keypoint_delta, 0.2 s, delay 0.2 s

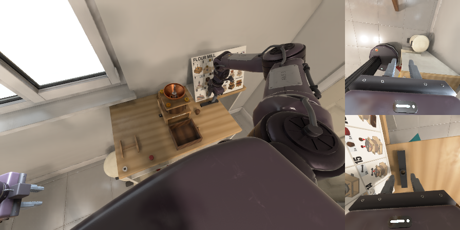R 268 645 578, 0 100 0, 34 0 -94, 44. L -453 500 5, 0 100 0, -39 -1 92, 35. Base. Head -33 56. Camera 712, 0 83 56, 100 0 0

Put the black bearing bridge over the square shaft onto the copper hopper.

R499533499500501499501500499 B500500500
